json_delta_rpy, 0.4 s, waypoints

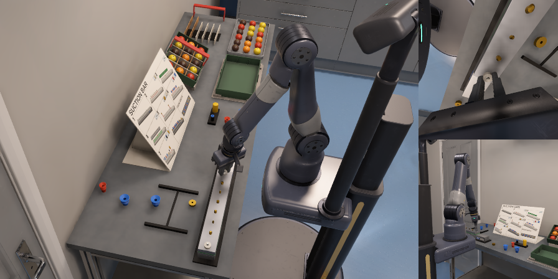R 320 71 79, 11 -10 -99, 69 72 1, 20. Base. Camera 204 1053 1213, 13 -70 -71, -97 -22 5

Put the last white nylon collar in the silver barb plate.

{"arm": {"position": {"x": -0.7, "y": -0.1, "z": -5.8}, "grip": 0.11}, "base": {"forward": 0.0, "left": 0.2, "turn_left": 0.0}}
